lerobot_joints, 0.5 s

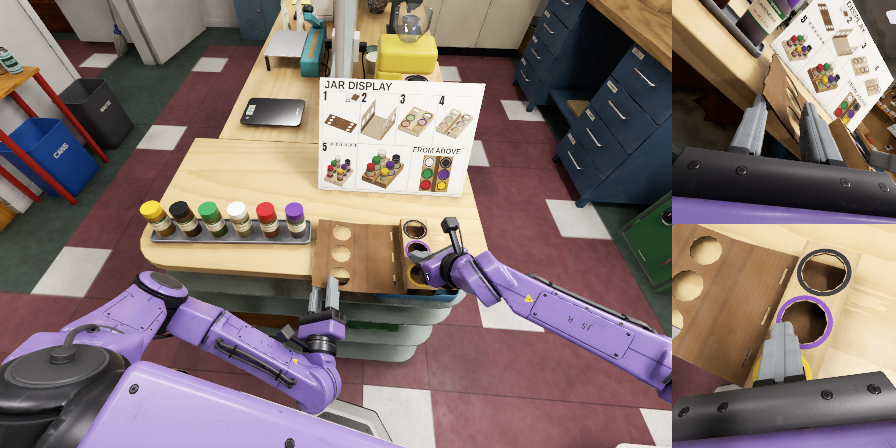R joints 60 52 94 118 27 51 23, 504 -70 54, 51 46 -73, 68 -73 1, 0. L joints 39 33 70 110 -108 140 96, 396 123 16, 98 21 0, 17 -77 62, 36. Torso joints 833. Base. Camera 118 20 659, 57 16 -81, 27 -96 0
{"right_j1.pos": 60.4, "right_j2.pos": 52.1, "right_j3.pos": 93.7, "right_j4.pos": 117.5, "right_j5.pos": 27.0, "right_j6.pos": 50.6, "right_j7.pos": 22.7, "right_grip.pos": 0, "left_j1.pos": 38.5, "left_j2.pos": 33.0, "left_j3.pos": 69.8, "left_j4.pos": 109.9, "left_j5.pos": -108.3, "left_j6.pos": 140.1, "left_j7.pos": 96.0, "left_grip.pos": 38, "t1.pos": 832.6, "forward.pos": 0.0, "left.pos": 0.0, "turn_left.pos": 0.0}

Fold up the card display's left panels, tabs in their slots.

{"right_j1.pos": 60.2, "right_j2.pos": 51.6, "right_j3.pos": 93.2, "right_j4.pos": 116.5, "right_j5.pos": 27.7, "right_j6.pos": 50.6, "right_j7.pos": 22.3, "right_grip.pos": 0, "left_j1.pos": 39.1, "left_j2.pos": 34.6, "left_j3.pos": 74.7, "left_j4.pos": 118.7, "left_j5.pos": -110.2, "left_j6.pos": 141.0, "left_j7.pos": 86.2, "left_grip.pos": 13, "t1.pos": 831.9, "forward.pos": 0.0, "left.pos": 0.0, "turn_left.pos": 0.0}
